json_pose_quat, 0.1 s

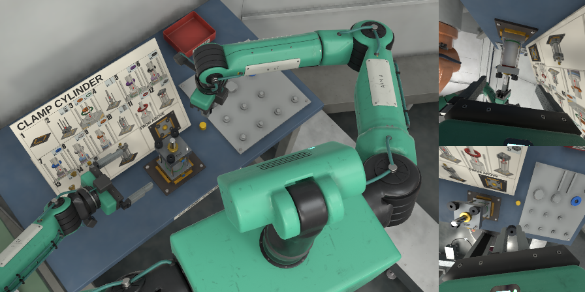R 517 -103 184, 0 1 -100, 57 -82 0, 20. L 463 134 138, 26 -94 -21, 96 26 0, 110. Base. Camera -90 230 1436, 36 -22 -91, -46 -89 4
{"right": {"position": [0.517, -0.103, 0.184], "rotation": [0.002, -0.955, -0.298, -0.002], "gripper": 0.020}, "left": {"position": [0.463, 0.134, 0.138], "rotation": [0.501, 0.471, 0.617, -0.383], "gripper": 0.110}, "base": [0.000, 0.000, 0.000]}

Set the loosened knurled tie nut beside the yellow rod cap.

{"right": {"position": [0.524, -0.111, 0.150], "rotation": [0.002, -0.976, -0.218, -0.002], "gripper": 0.012}}
